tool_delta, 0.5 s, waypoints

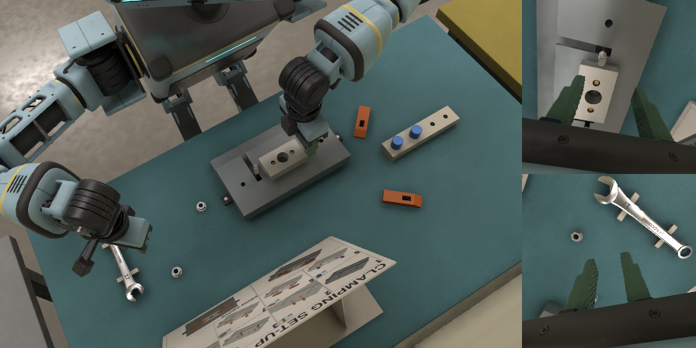R -310 871 270, 1 100 0, -98 1 20, 28. L 36 885 506, 1 100 0, 51 -1 -86, 56. Base. Camera 1002, -6 90 43, 100 6 0

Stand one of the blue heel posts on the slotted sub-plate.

R500499500500500500500 L691564498500500501488
